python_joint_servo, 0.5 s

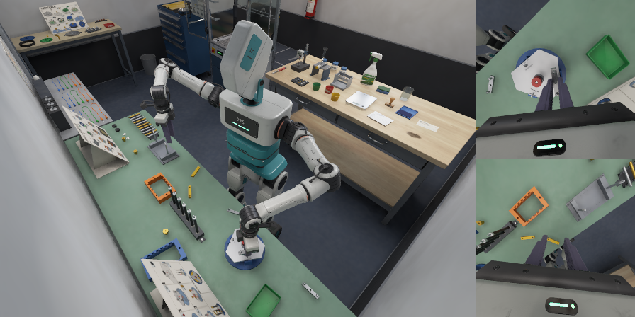R joints 143 64 -123 119 -63 94 106, 355 -295 1110, 0 0 -100, -83 -56 0, 43. L joints 108 52 -119 87 -78 76 -8, 510 342 953, 0 0 -100, 63 78 0, 13. Torso joints 400. Base. Camera 874 599 1935, -54 -45 -71, -64 76 0
right.servo_j([2.502, 1.112, -2.148, 2.084, -1.104, 1.641, 1.847])
right.gripper.move(0.043)
left.servo_j([1.888, 0.906, -2.081, 1.514, -1.356, 1.327, -0.145])
left.gripper.move(0.013)
torso.move(0.400)
base.move(0.000, 0.000, 0.000)

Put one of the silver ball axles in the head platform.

right.servo_j([2.503, 1.113, -2.148, 2.086, -1.104, 1.641, 1.847])
left.servo_j([1.853, 0.904, -2.084, 1.509, -1.372, 1.294, -0.162])
left.gripper.move(0.000)
